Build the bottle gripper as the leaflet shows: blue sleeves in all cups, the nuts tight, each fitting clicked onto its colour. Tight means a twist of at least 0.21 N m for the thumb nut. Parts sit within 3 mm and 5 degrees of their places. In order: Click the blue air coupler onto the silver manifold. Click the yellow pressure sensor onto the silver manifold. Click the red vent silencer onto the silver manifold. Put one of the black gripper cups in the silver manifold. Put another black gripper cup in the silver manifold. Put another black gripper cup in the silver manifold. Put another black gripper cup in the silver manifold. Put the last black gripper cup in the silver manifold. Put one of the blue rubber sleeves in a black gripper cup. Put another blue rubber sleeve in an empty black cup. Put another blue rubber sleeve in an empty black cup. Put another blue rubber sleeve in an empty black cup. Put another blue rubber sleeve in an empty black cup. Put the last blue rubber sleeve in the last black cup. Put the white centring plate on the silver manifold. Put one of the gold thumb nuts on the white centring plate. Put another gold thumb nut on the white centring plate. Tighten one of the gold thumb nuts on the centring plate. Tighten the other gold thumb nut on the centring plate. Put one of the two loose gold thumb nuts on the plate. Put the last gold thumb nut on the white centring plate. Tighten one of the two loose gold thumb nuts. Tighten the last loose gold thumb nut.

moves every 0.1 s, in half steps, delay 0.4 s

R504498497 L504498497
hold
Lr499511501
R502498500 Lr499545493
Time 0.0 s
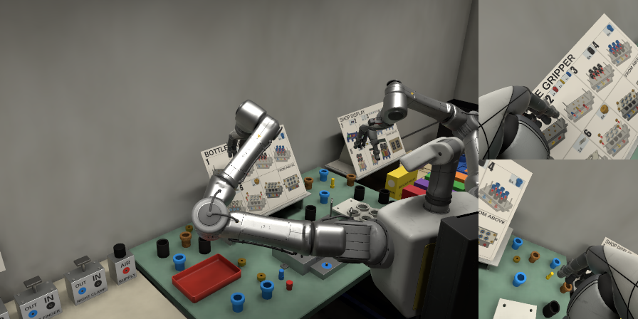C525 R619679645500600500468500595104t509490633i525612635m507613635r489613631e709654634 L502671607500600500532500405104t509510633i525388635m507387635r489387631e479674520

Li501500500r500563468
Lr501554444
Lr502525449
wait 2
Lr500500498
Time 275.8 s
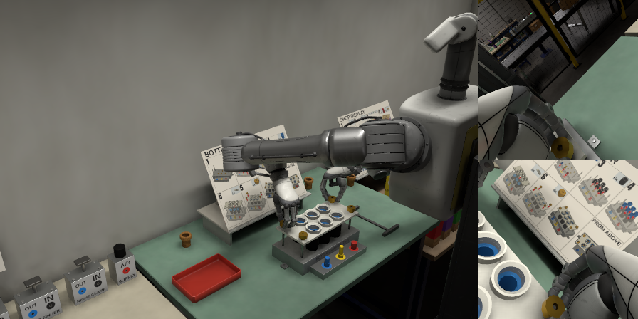C525 R587720629500600499426501567021t515531634i526570635m506567634r489546561e693686624 L536720587500600500472500596022t515469634i525430635m506431635r489453560e501632542

Rt500517495 Lt499484495
Rt500515496i498492498 Lt499485496m500506498
R497496494500498502500t500507498i499496499m500498499 Lt500493498i500503499m500503499
R499498494500496502500t500499500i501500500m500501500 L504498499500498500500t500501500i500499500m500499500
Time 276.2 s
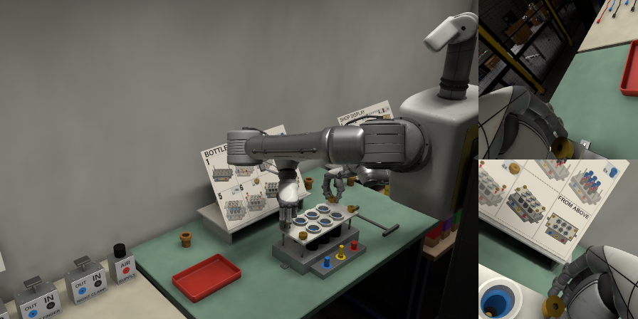C525 R587720629500600499449501586021t515531634i526570635m506567634r489546561e685692616 L536720587500600500498500600022t515468634i525430635m506431635r489453560e503631545

R499498494500492500500i500501500 L504498499500494500500
R499498494500488500500t500499500m500501500 L504498497500490500500t500501500
R497498494500478500500t500499500i500501500m500501500 L502498498500480500500t500501500i500499500m500499500
R499498496500468500500t500498500i500501500m500502500 L502498498500470500500t500502500i500498500m500498500
R499498496500442500500t499497500i500503500m500503500 L502500498500446500500t500502500i500498500
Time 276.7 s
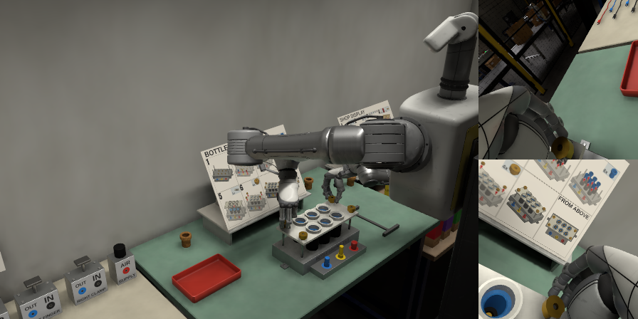C525 R587720629500600500447500585023t515530634i527571636m506568634r489546561e686692617 L536720587500600500496500600024t515469634i526429635m506429635r489453560e503631545

R500498498500412500500m500503500e555420585 L500500498500418500500m500498500e478508461
R500496498500396502500 L497498496500402500500m500498500r500501503
R502496500498392502500 L497498496502398500500t500501500r500503506
R500496500496392501500m501501500r500498505 L499498496502396498500r500503507e466506422
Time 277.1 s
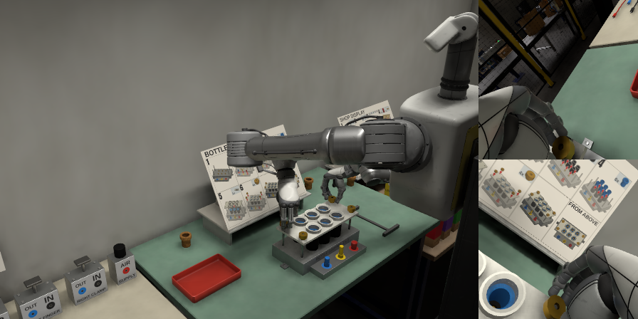C525 R587720629501600500431501573027t515529634i527573636m506571635r489546561e692687623 L537719587500600500478500597027t515471634i526427635m506428635r489453560e502633542

R500494500496392501500r500499506 L499498496502396498500t500501500r500502507
R500494500496394503500i499500500r500499506 L497498496502398498500
R501496504498398500500m500501501r500499506 L497500494502400498500i500499500m501499500r500500503e473496411
R501494504498398500500e402414549 L499498494502398500500
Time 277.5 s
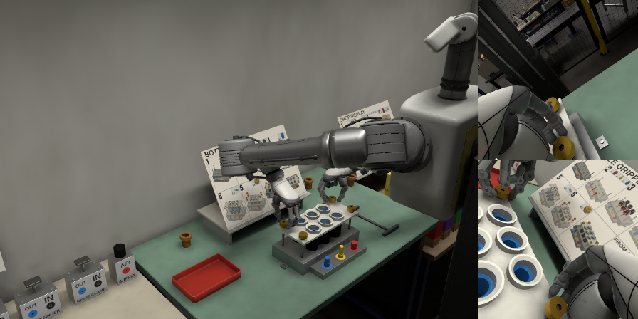C525 R587720629501600501400501505032t515527634i526575636m506573635r489546561e697662645 L537720587499600500419499559030t515472634i526426635m506426635r489455564e495634528

R500494500498394498500r500499503 L499498494502398500500r500500501
R499492496496394499500 L503498495504400499500r500500501e494522408
R497494494498396498500r500500501 L507498495504404499500e517580394
R497494496498396498500 L507496495504404499500e539616393
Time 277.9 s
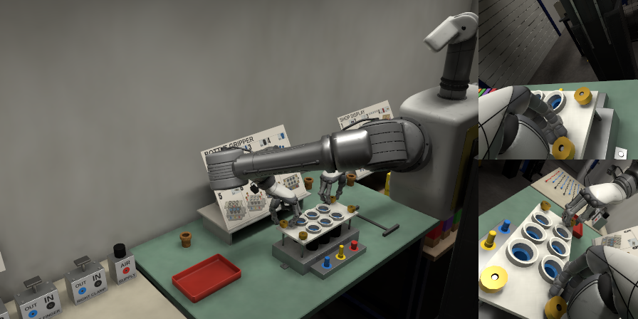C525 R587720629500600502425502433032t515526634i525575636m507575635r489544569e683638660 L536720587499600499401499487031t515473634i526425635m507425635r489456570e489632510

R499496496499394496500 L503498495504400501500e561636406
R499498496502392498500 L504500497504396501500
R500498498502392498500 L502500500504396501500e595642456
R500498500502396498500 L502498500503400504500
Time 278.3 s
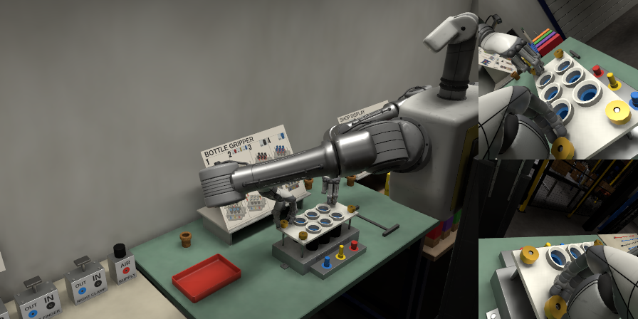C525 R587720629499600501493500400033t515526634i525575636m507575636r489544571e663636661 L537720587500600498435498424032t515473634i526425635m507425635r489456571e492645489

R502498500502404498500 L502498500501406504500
R502498500502426498500 L504498499501428504500
R500498498504460497500 L504498499501464504500
L504498499501490504500
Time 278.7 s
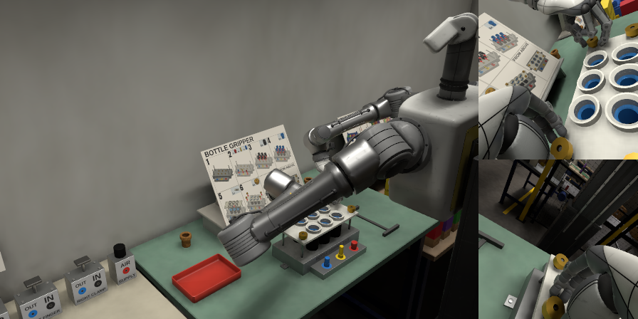C525 R586720629499600499566500425033t515526634i525575636m507575636r489544571e644636658 L537720587502600499505499400032t515473634i526425635m507425635r489456571e510673479

hold
R502498500
R504498499t500503500i500496500m500496500 L502500500t500498500i500502500m500503500
R504500499500502500500t501506500i500493500m500493500 L502500500500502500500t501495500i500505500m500507500
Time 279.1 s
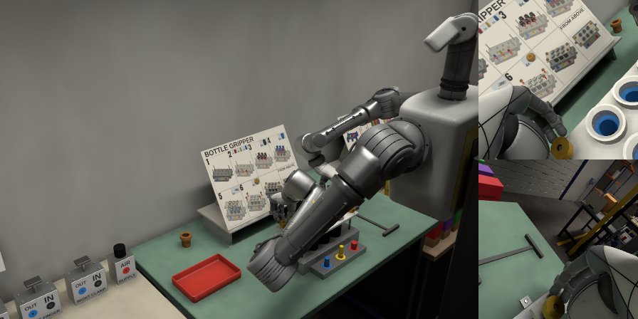C525 R586720629500600500591500459033t515526634i525575636m507575636r489544571e637635655 L537719587501600500545500411032t515473634i526425635m507425635r489456571e520683481

R504500499500504500500t502509500i500490500m500493500 L502498500500504500500t501492500i500509500m500510500
R504498499500504500500t501504500i500497500m500494500e498494500 L500498500500504500500t501491500i500510500m500505500
R502498498500506500500t500502499i500497499m500498499 L502498500500506500500t500496499i500499500m499502499
R502500500500510500500t501510497i499495498m500496498r500500498 L502498500500510502500t501489497i499501499m499504497r500500497
